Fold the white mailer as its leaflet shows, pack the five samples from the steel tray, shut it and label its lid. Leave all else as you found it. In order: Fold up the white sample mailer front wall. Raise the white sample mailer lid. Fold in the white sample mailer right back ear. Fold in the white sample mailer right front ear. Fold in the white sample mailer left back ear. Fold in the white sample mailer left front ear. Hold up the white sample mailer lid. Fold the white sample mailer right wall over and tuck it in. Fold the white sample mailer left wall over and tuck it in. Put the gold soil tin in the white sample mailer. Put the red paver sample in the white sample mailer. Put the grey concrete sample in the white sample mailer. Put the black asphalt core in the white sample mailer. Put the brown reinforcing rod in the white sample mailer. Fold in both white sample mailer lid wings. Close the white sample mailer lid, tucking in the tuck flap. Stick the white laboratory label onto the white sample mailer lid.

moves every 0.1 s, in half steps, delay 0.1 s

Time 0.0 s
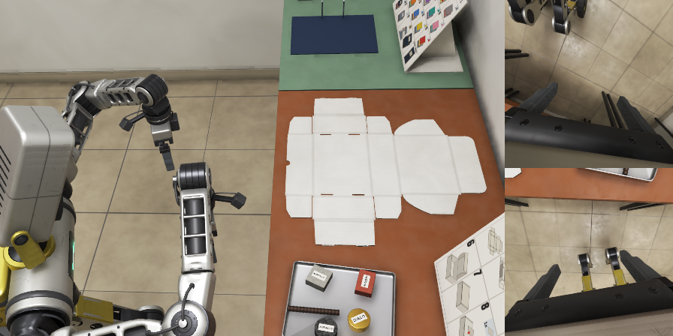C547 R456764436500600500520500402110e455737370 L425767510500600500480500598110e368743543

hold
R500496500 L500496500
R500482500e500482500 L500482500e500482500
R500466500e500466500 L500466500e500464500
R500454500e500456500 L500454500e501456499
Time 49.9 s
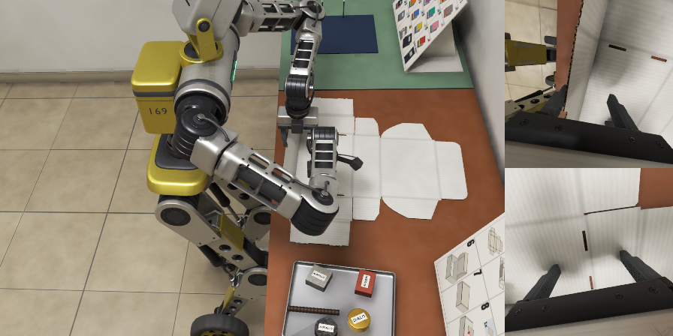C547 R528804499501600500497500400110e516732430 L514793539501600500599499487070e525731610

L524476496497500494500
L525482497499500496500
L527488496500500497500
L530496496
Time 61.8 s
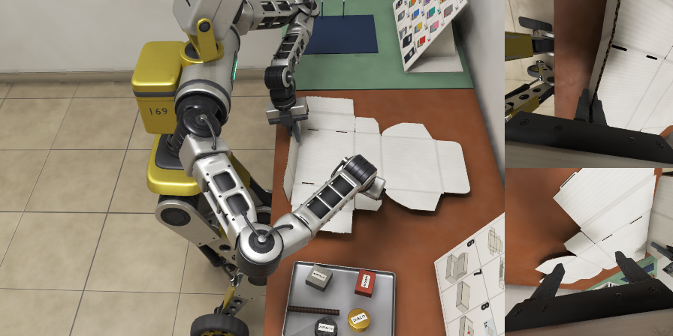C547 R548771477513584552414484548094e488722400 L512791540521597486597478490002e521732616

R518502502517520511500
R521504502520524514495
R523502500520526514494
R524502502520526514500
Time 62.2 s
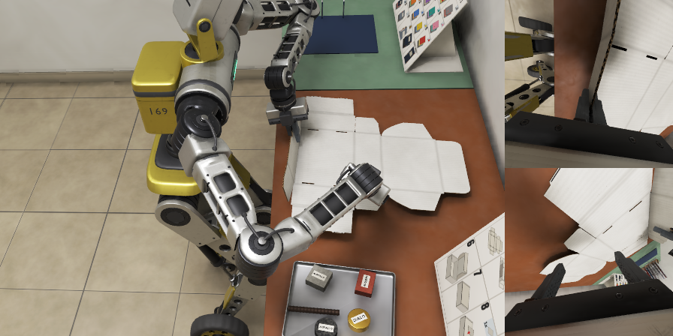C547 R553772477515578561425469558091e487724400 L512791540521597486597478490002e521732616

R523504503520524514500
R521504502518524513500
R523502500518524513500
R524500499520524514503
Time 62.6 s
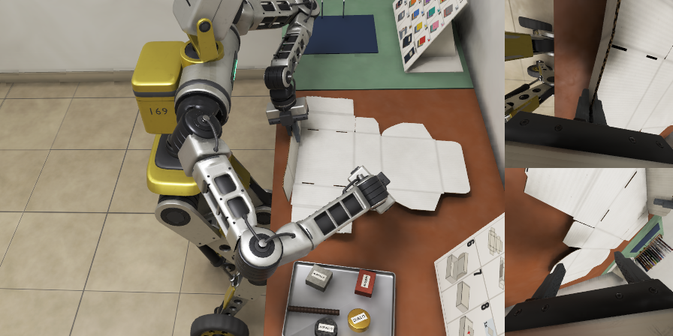C547 R558772477519570568441453565091e487727400 L512791540521597486597478490002e521732616

R524502499520524514497
R524502499518524513500
R523502500518524513495
R523502500521526513505
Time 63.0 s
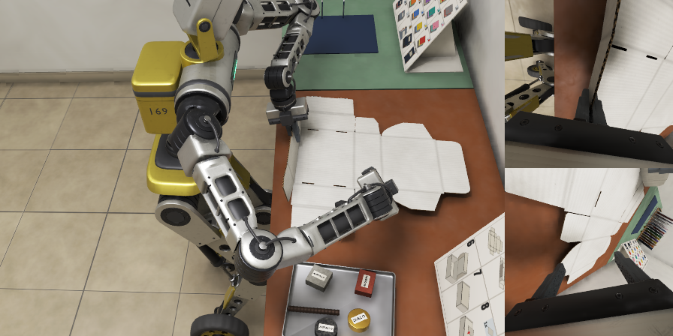C547 R563773477525562574458438566086e487729401 L512791540521597486597478490002e521732616

R523502500520526514500
R524502499520524514500
R524502499518524513500
R524502499518524513500
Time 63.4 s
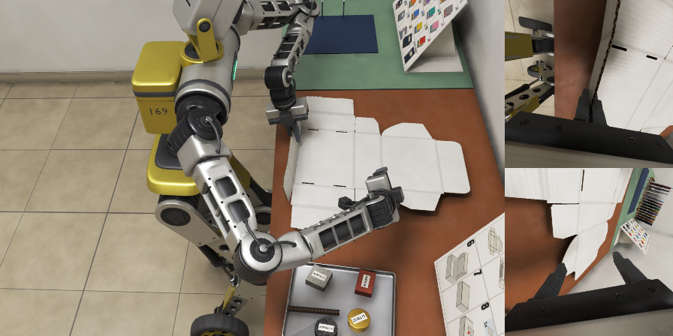C547 R568773477533554577478425562086e486732402 L512791540521597486597478490002e521732616

R524500499520524514497
R525502497520524514507
R525504497518524513500
R524504499518524513500
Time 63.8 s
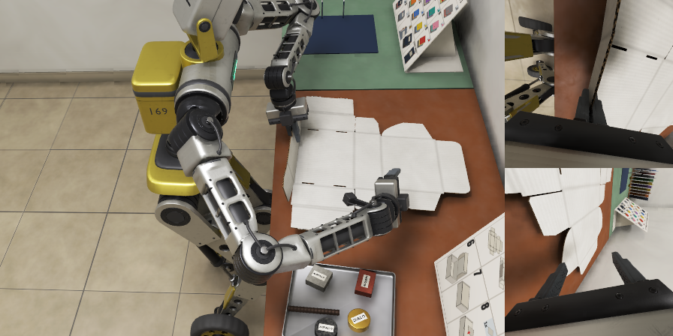C547 R573774477542546578497415552083e487734403 L512791540521597486597478490002e521732616

R525504497520526514500
R525502497520526514500
R524502496518524513497
R523506497518522513500
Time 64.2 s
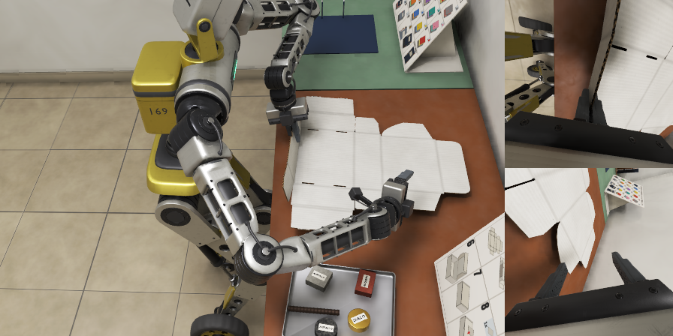C547 R579774476552540575515409538080e487736404 L512791540521597486597478490002e521732616

R521510496516520510500
R518522496508512506500
R516532499503504503500
R514538500
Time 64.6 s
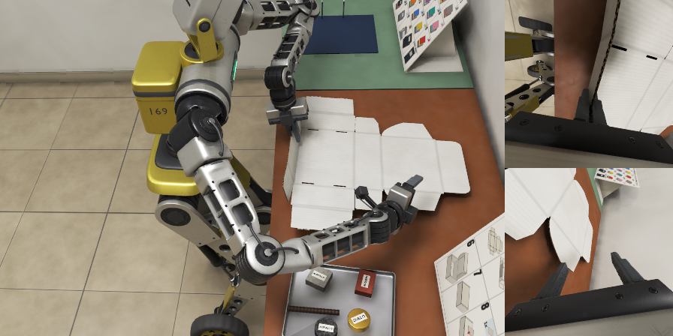C547 R583779475557537573523407529080e488740407 L512791540521597486597478490002e521732616

R513538499
R513538496
R514540497
R514540497
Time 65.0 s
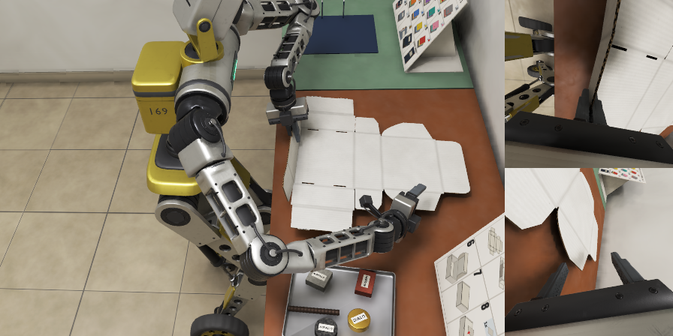C547 R586787475557537573523407529080e490746411 L512791540521597486597478490002e521732616

R513536499
R507522499
hold
R500500500
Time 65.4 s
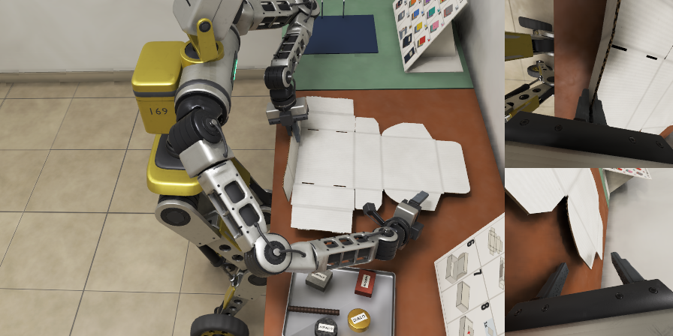C547 R588792474557537573523407529080e491749414 L512791540521597486597478490002e521732616

hold
R501500501
R511498509
R520498517
R524498521
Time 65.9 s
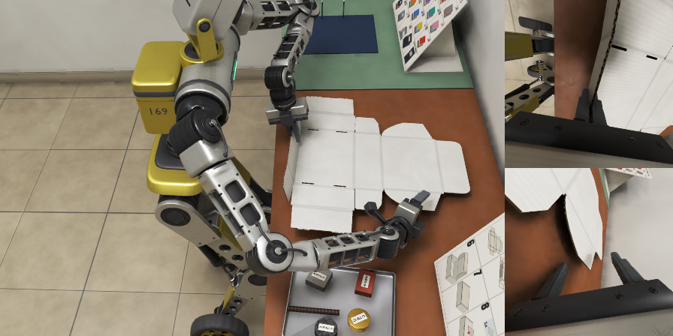C547 R591792477557537573523407529080e493749416 L512791540521597486597478490002e521732616

R525500520
R525498520
R524498521
R524500521
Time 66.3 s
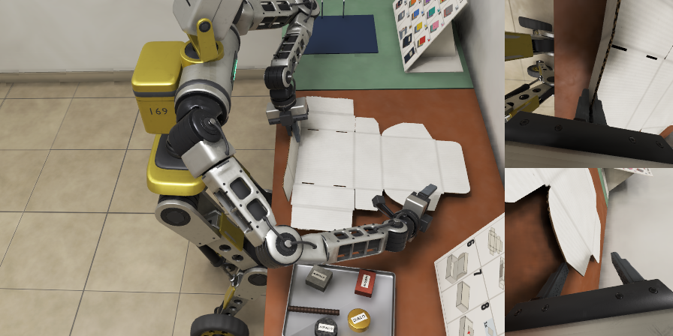C547 R595792481557537573523407529080e498749421 L512791540521597486597478490002e521732616

R524500519
R514500511
hold
hold
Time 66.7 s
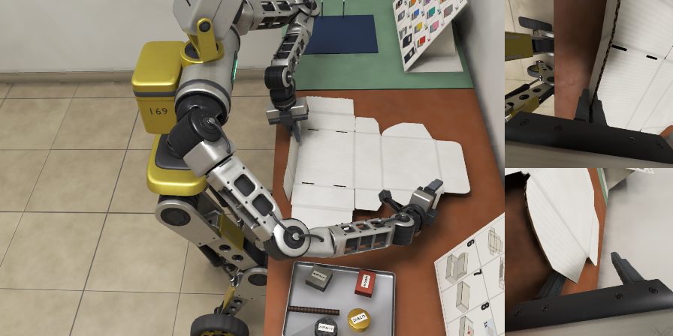C547 R598792483557537573523407530080e501750424 L512791540521597486597478490002e521732616

hold
L499506499501500499500
L499512499504500499500
L497516500507500499500
L497516500507500499500
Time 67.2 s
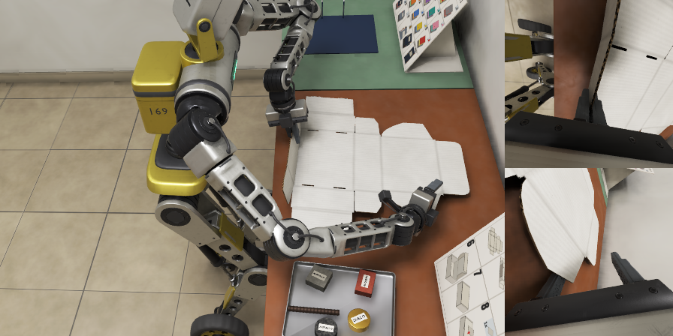C547 R598792483557537573523407530080e501750424 L511793540522597489597477489002e522734614

L500516500507500499500
L500518500507500499500
L500518500510500499500
L499514499
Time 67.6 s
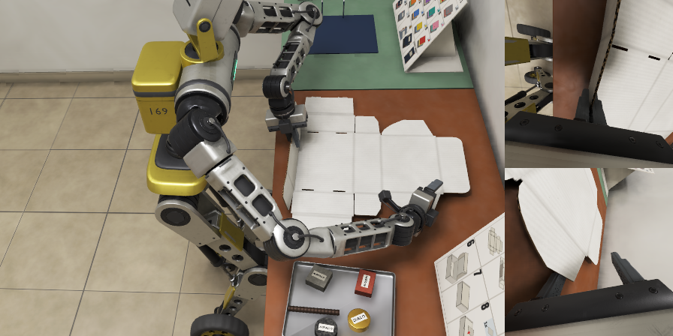C547 R598792483557537573523407530080e501750424 L511797540523597496596477488002e523736610

L499508499504502499500
L500504500503502500500
hold
L500500500
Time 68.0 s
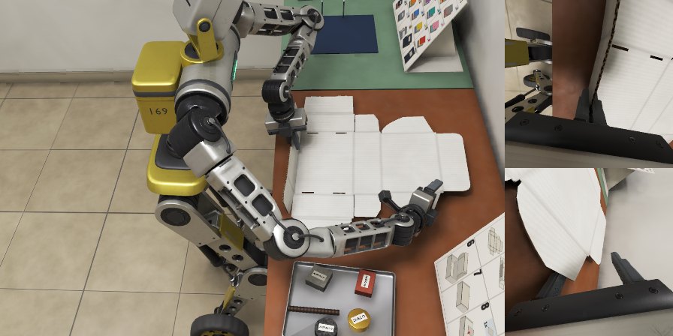C547 R598792483557537573523407530080e501750424 L511798539523597496596477487002e523737609

L500500500501500499533
hold
L497500500501502501532
L499492499501502504500
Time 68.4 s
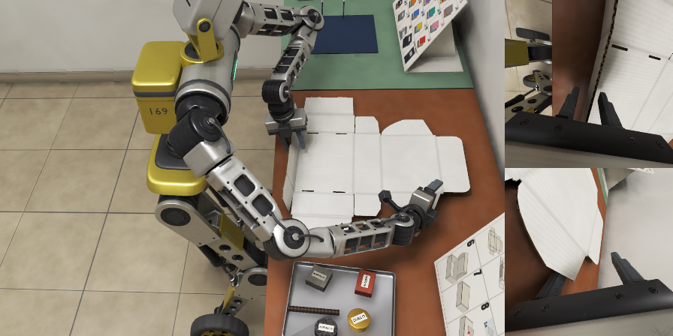C547 R598792483557537573523407530080e501750424 L511798539523597497596477487052e523737609

L501480499501500507503
L501468499503500511500
L501462499503500514503
L501460499503500514500
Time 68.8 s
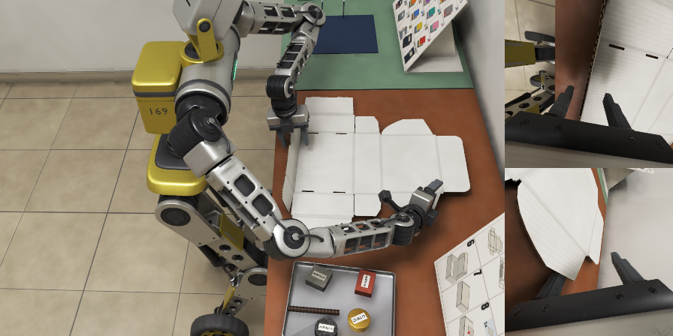C547 R598792483557537573523407530080e501750424 L511792539516599498598484486058e525734609

L506460497501500513505
L513464490501500513500
L521472482501500513506
L533478470501500513500
